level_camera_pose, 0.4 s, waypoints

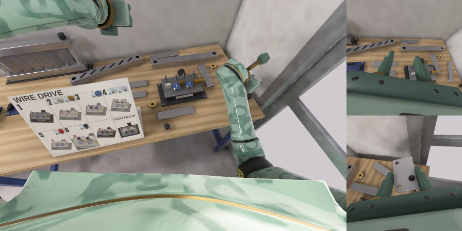R 314 425 410, 68 58 46, 57 -1 -82, 48. L -163 230 468, 2 57 82, 100 0 -3, 46. Base. Camera 660, 0 87 50, 100 0 0
R579606352568558546557499418048 L459557367502557582600500497046 B500500500

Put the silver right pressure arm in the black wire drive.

R578606353568558546557498418038 L459558367502557582600500497046 B535542549
